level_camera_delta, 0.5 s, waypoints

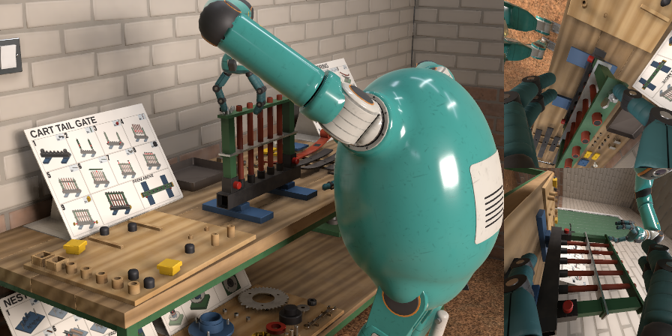R 232 561 1997, -75 -21 -62, 28 -96 -2, 126, tips 0 -75 146, 12 74 147, -12 74 147. L -34 365 1834, 0 100 -1, -97 0 26, 71, tips 0 40 145, 12 -48 146, -12 -48 147. Base. Camera 1523, 0 28 96, 100 1 0

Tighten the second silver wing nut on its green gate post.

R499500502500500500500t500500500i500500500m500500500 L497485507501491499517t500515500i500502500m500502500 B499500500
